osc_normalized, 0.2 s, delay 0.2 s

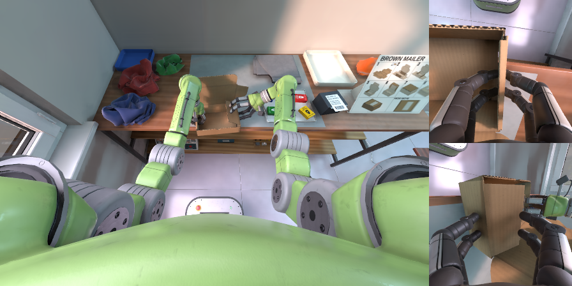R 583 -113 94, -7 78 -62, -6 62 78, 70, tips 18 -45 146, 18 41 147, -18 41 147, -18 -45 146. L 564 97 39, 1 0 -100, -10 100 0, 3, tips 18 10 144, 18 -9 144, -18 -9 144, -18 10 144. Base. Head 0 64. Camera 95 -1 725, 44 0 -90, 0 -100 0

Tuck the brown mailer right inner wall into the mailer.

[0.001, -0.006, -0.026, -0.045, 0.000, 0.000, -0.07, 0.000, 0.028, 0.003, 0.000, -0.015, -0.004, 0.000, -0.013, -0.004, 0.000, 0.034, 0.003, 0.000, 0.000, 0.000, 0.000, 0.000, 0.000, 1.00, 0.000, 0.000, 0.000, 0.000, 0.000, 0.000, 0.000, 0.000, 0.000, 0.000, 0.000, 0.000, 0.000, 0.000, 0.000, 0.000, 0.000]
